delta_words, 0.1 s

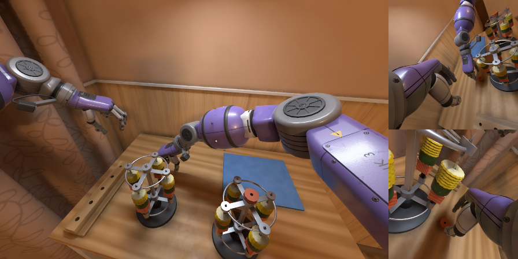R -106 465 390, 0 100 0, -96 0 29, 28, tips 15 17 125, 15 76 125, 6 44 74, -10 40 67. L -276 269 396, 10 99 13, -92 14 -36, 39, tips 15 -20 124, 24 -74 125, 7 -74 125, -10 -40 66. Base. Camera 531, 0 57 82, 100 0 0

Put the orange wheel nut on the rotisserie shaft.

R down 6 tipaway 0 close 1t500500500i500500500m500500500r500500500 L right 0 open 1t500500500i500501500m500500500r500500500 B500500500
